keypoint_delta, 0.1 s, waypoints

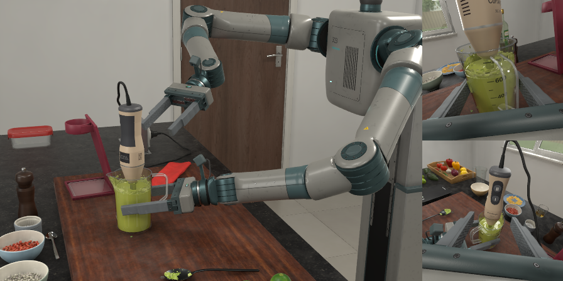R -133 395 1412, -53 42 -74, -82 0 58, 82. L -201 573 1331, -98 18 7, 7 0 100, 93. Camera 682, 0 29 96, 100 -1 0

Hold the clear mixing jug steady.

R523486522509500493487499511 L500500500500500490501499510
